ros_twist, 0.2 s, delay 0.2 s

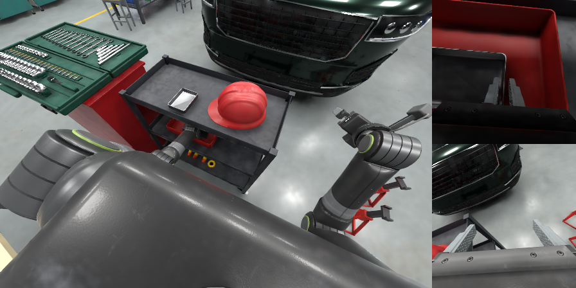R 571 -238 936, 86 -7 -51, -22 -95 -23, 110. L 590 347 490, 60 0 -80, -1 -100 0, 17. Camera 115 30 1303, 45 22 -86, 44 -90 0

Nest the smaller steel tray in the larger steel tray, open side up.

right_twist: {linear: {x: 0.000, y: 0.000, z: 0.000}, angular: {x: 0.00, y: 0.00, z: 0.00}}
right_gripper: {position: 0.110}
left_twist: {linear: {x: -0.025, y: 0.005, z: 0.094}, angular: {x: -0.05, y: -0.28, z: -0.07}}
left_gripper: {position: 0.017}
